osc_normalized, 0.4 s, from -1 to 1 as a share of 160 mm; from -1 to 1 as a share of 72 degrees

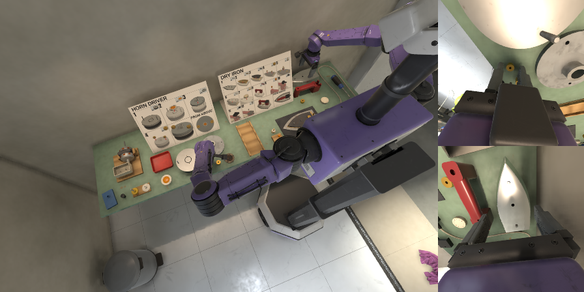R 591 -296 100, 0 0 -100, 100 -7 0, 94. L 317 474 29, 0 0 -100, 74 -67 0, 33. Base. Camera -103 511 1108, 42 -11 -90, -42 -90 -9

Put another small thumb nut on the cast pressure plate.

[0.000, 0.000, 0.000, 0.000, 0.000, 0.000, -1.00, 0.003, 0.002, -0.066, 0.000, 0.000, 0.000, 0.30, 0.000, 0.000, 0.000]
